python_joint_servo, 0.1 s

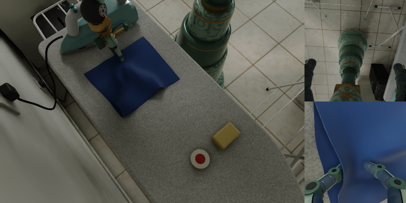R joints 83 137 -131 100 -59 31 116, 26 -486 905, 37 5 -93, 93 -3 37, 17, tips 0 -14 97, 0 14 97. L joints 110 13 -78 88 -72 106 -11, 357 -25 1234, 0 0 -100, 0 -100 0, 83, tips 0 50 96, 0 -49 97. Torso joints 474. Camera 383 -651 1533, -27 23 -94, 63 77 1
right.servo_j([1.451, 2.391, -2.288, 1.753, -1.038, 0.536, 2.031])
right.gripper.move(0.017)
right.move_thumb(0.000, -0.014, 0.097)
right.move_index(0.000, 0.014, 0.097)
left.servo_j([1.923, 0.233, -1.357, 1.532, -1.264, 1.858, -0.193])
left.gripper.move(0.083)
left.move_thumb(0.000, 0.050, 0.096)
left.move_index(0.000, -0.049, 0.097)
torso.move(0.474)

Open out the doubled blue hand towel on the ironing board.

right.servo_j([1.457, 2.396, -2.293, 1.748, -1.035, 0.540, 2.020])
right.gripper.move(0.008)
right.move_thumb(0.000, -0.009, 0.097)
right.move_index(0.000, 0.008, 0.097)
